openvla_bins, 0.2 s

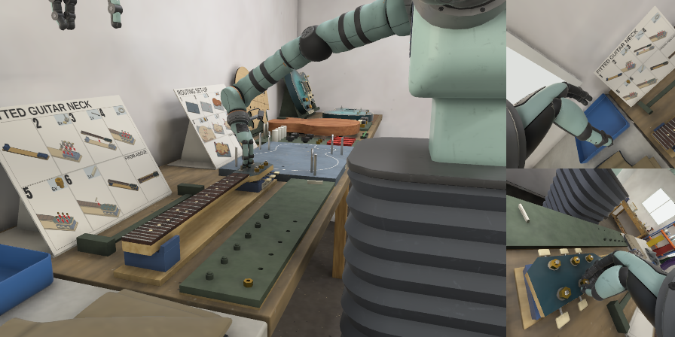R -19 -15 1203, 0 97 24, 20 24 -95, 2, tips 12 32 104, 20 47 105, 5 46 104. L -228 -208 598, 0 97 24, 94 8 -32, 70, tips 12 2 105, 18 -80 105, 3 -81 105. Base. Camera 329, 0 -97 -24

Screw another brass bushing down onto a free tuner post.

128 128 128 128 203 146 0 128 131 127 128 127 127 128 127 128 128 128 129 128 128 128 221 128 128 128 128 128 128 128 128 128 128 128 128
